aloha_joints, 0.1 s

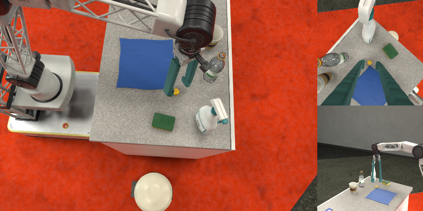R joints 7 20 79 0 81 -132, 850 -103 92, -1 -1 -100, -82 -57 1, 60. Torso joints 180. Camera 778 -448 962, 0 28 -96, 100 6 1
[0.125, 0.352, 1.381, -0.008, 1.421, -2.300, 0.32, 0.180]

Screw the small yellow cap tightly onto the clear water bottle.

[0.128, 0.347, 1.420, -0.003, 1.373, -2.323, 0.32, 0.180]
